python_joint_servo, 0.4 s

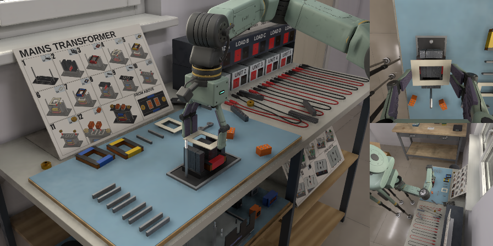R joints 27 101 -86 121 -78 87 11, 567 230 98, 0 0 -100, 99 -14 0, 83. Torso joints 581. Base. Camera 168 894 512, 51 -74 -44, -83 -56 0
arm.servo_j([0.479, 1.770, -1.503, 2.111, -1.366, 1.526, 0.199])
arm.gripper.move(0.083)
torso.move(0.581)
base.move(0.000, 0.000, 0.000)

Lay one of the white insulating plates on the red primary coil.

arm.servo_j([0.484, 1.764, -1.517, 2.126, -1.391, 1.508, 0.217])
arm.gripper.move(0.074)
